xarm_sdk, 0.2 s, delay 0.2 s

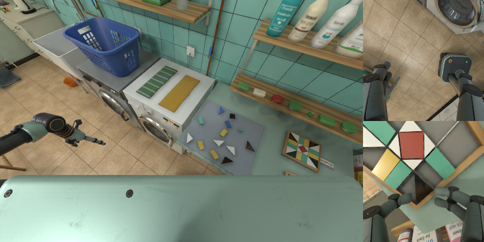R 20 -746 40, 0 0 -100, 47 -88 0, 39, tips 0 -29 130, 12 27 131, -12 27 131. L 345 511 158, 0 0 -100, 0 -100 0, 126, tips 0 75 145, 12 -74 147, -12 -74 147. Base. Camera 118 0 801, 50 0 -87, 0 -100 0
right.set_servo_cartesian([20.1, -746.0, 40.3, -180.0, 0.1, 28.0])
right.set_gripper_position(261)
right.move_thumb(0.0, -28.6, 130.0)
right.move_index(11.5, 27.3, 130.7)
right.move_middle(-11.5, 27.1, 131.0)
left.set_servo_cartesian([344.9, 510.9, 157.6, 179.9, 0.1, 0.0])
left.set_gripper_position(850)
left.move_thumb(0.0, 75.1, 145.4)
left.move_index(11.5, -74.1, 146.5)
left.move_middle(-11.5, -74.1, 146.5)
base.move(0.0, 0.0, 0.0)

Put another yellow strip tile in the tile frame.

right.set_servo_cartesian([24.7, -743.4, 42.3, -179.9, 0.1, 28.0])
right.set_gripper_position(256)
right.move_thumb(0.0, -27.6, 130.0)
right.move_index(11.5, 26.6, 130.6)
right.move_middle(-11.5, 26.7, 131.0)
left.set_servo_cartesian([344.9, 510.8, 157.7, 179.9, 0.1, 0.0])
base.move(0.0, -0.1, 0.0)
